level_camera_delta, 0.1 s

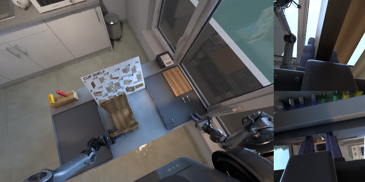R 448 945 122, -30 64 70, -92 0 -39, 26. L -90 840 3, 91 -2 41, -41 0 91, 20. Base. Camera 967, 0 94 33, 100 0 0

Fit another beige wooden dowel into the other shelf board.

R500500500500500500494 L500499500499501500480 B500500500
